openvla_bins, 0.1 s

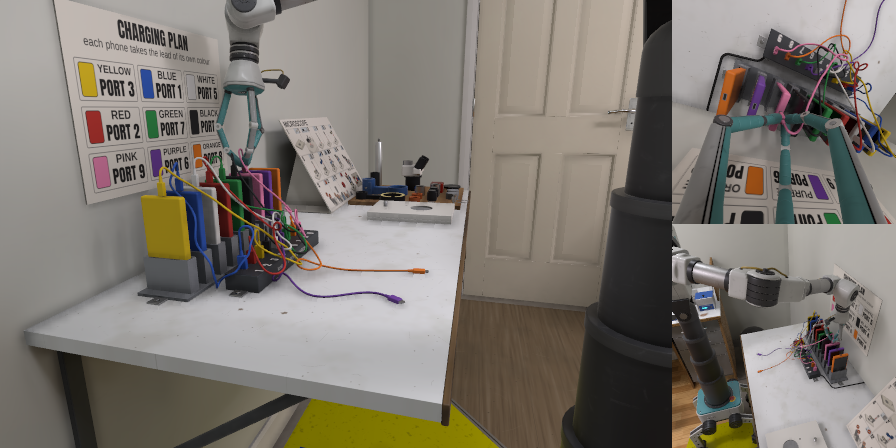R -195 -130 921, -3 100 7, -42 5 -91, 0, tips 0 -9 196, 4 3 198, -2 4 198. Base. Camera 286, -2 -97 -25

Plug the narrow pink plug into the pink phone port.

128 128 128 127 128 129 98 128 128 128 128 128 128 128 128 128 128 128 128
